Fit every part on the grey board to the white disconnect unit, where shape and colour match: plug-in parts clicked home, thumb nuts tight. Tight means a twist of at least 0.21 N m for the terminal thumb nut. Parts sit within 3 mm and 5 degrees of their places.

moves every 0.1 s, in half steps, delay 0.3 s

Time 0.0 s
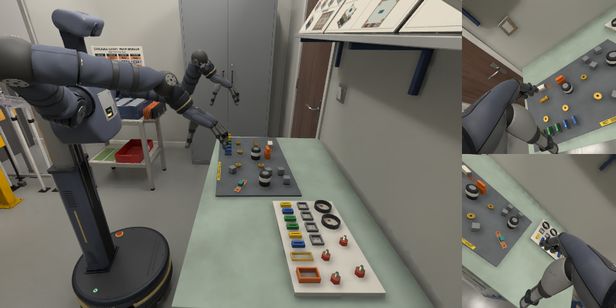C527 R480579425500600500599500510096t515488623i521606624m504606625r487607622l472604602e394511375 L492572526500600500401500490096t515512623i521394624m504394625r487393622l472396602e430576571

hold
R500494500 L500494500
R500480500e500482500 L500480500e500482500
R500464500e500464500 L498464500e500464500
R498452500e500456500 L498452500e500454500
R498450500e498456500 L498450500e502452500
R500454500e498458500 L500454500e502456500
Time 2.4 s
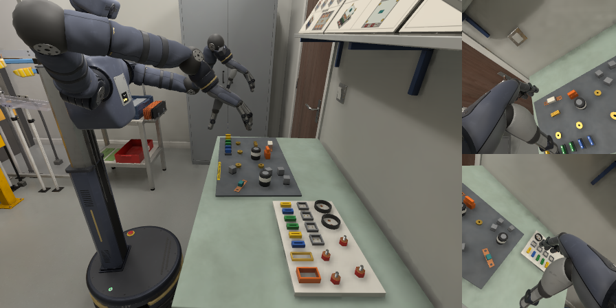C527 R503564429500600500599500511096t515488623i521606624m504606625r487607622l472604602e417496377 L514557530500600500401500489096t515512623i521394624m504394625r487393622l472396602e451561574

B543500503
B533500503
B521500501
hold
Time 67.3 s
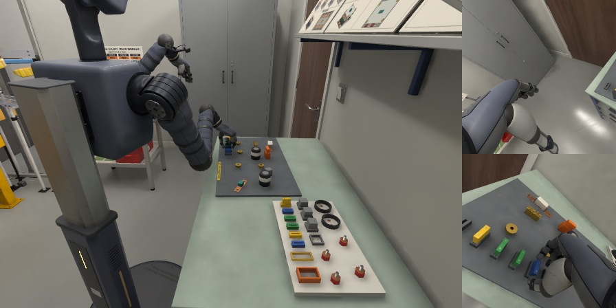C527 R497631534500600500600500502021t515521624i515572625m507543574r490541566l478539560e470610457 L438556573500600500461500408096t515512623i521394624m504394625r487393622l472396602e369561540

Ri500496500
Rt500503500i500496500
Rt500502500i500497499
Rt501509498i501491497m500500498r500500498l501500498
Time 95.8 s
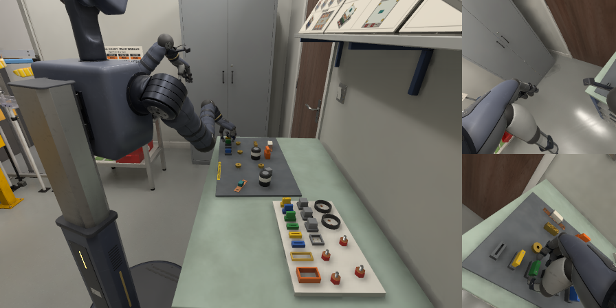C527 R497631554500600500600500502020t515522624i515571626m506543574r490541566l478539559e473597474 L438556573500600500461500408096t515512623i521394624m504394625r487393622l472396602e369561540

Rt500501500
Rt501505499i501493498r500500499
Rt501512497i502487496m500500497r500500497l501501498
Rt502518495i503483494l501501497
Rm500500497r500500497
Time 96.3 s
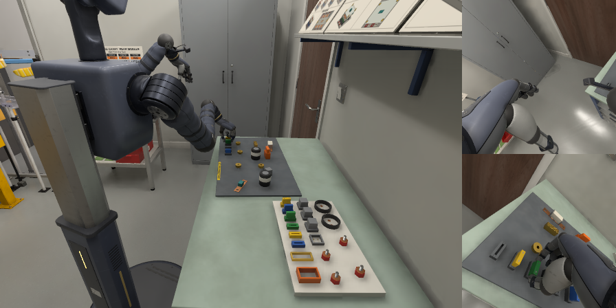C527 R497631554500600500600500502015t515524624i515566626m507543574r490541566l478539559e473597474 L438556573500600500461500408096t515512623i521394624m504394625r487393622l472396602e369561540

Rt501518495i503483494m500500497r500500497l501501498
Rm500500497l501501498
Rm500500497r500500497l500500498
Rt501517496i502483495m500500497l500500498
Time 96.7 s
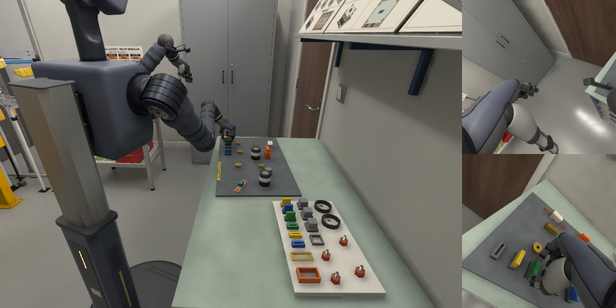C527 R497631554500600500600500502013t515525624i515564625m507543571r490541563l479540556e473597474 L438556573500600500461500408096t515512623i521394624m504394625r487393622l472396602e369561540

R500496500m500500497r500501497l500500498
R500480500
R500460500t502518495m500500497r500501497l500501498
R500454498
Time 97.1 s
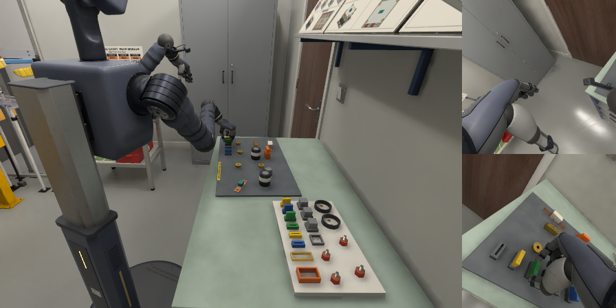C527 R497631554500600500600500502013t515525624i516564625m507543567r490541560l479540554e473597474 L438556573500600500461500408096t515512623i521394624m504394625r487393622l472396602e369561540

R500458498
R500476500i503483494m500502499r500501499l500501499
hold
hold
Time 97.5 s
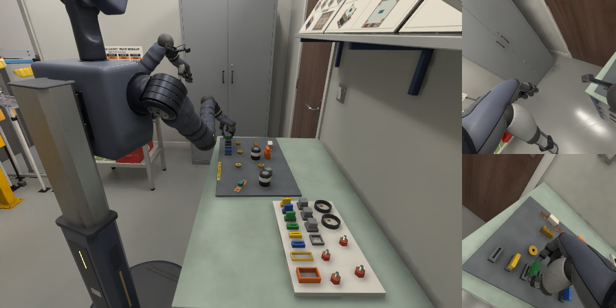C527 R496624554500600500600500502013t515525624i515564626m507543564r490542557l478541552e474596475 L438556573500600500461500408096t515512623i521394624m504394625r487393622l472396602e369561540

hold
R514484489
R532472475
R555476459
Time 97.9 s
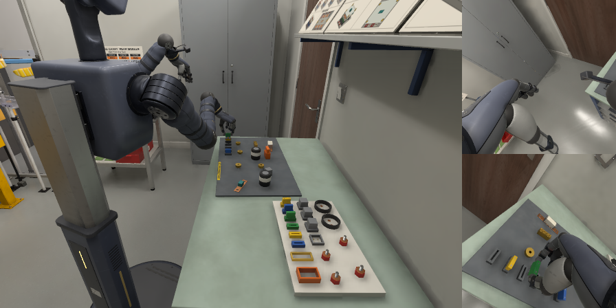C527 R497621554500600500600500502014t515525624i515564625m507545563r490542556l478542551e474595476 L438556573500600500461500408096t515512623i521394624m504394625r487393622l472396602e369561540

R573486445
R581494437500502502500e557516448
R583498437
R581500437
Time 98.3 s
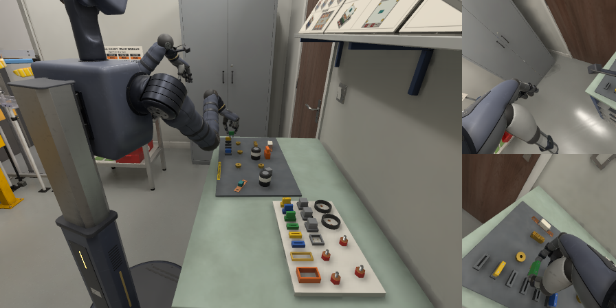C527 R503617549501600500600499502014t515525624i515564625m507545563r490542556l478542551e479596473 L438556573500600500461500408096t515512623i521394624m504394625r487393622l472396602e369561540

R579500437
R579500437
R579500435
R574500430
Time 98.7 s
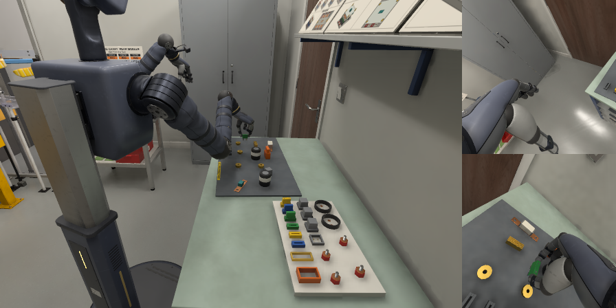C527 R521616535500600500600500501014t515525624i515564625m507545563r490542556l478542551e490600461 L438556573500600500461500408096t515512623i521394624m504394625r487393622l472396602e369561540

R568500423500502498500e540502433
R561500417
R554498414
R545498409
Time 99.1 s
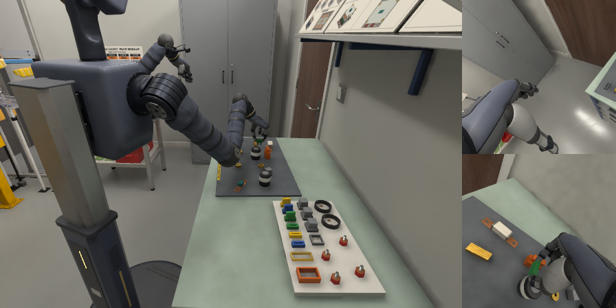C527 R539616521500600500600500501014t515525624i515564625m507545563r490542556l478542551e499601449 L438556573500600500461500408096t515512623i521394624m504394625r487393622l472396602e369561540

R539500407
R532500404
R525500401
R519500398
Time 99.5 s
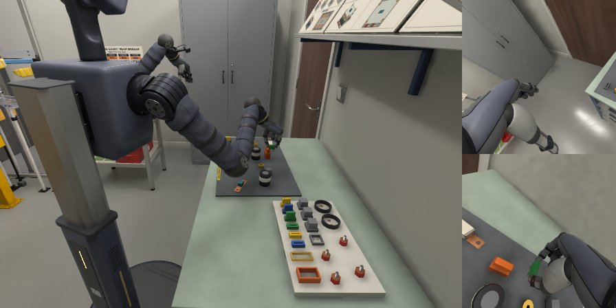C527 R551616502500600500600500500014t515525624i515564625m507545563r490542556l478542551e505602432 L438556573500600500461500408096t515512623i521394624m504394625r487393622l472396602e369561540

R512500398
R507500399
R503500400e475496413
R498502398498502500500e465496415
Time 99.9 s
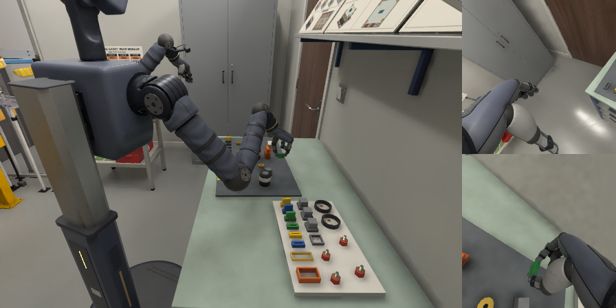C527 R557616480501600500600499500014t515525624i515564625m507545563r490542556l478542551e505603412 L438556573500600500461500408096t515512623i521394624m504394625r487393622l472396602e369561540

R494500397e456498421
R490500398e446500425
R490500398e441498430
R488500398e436496435
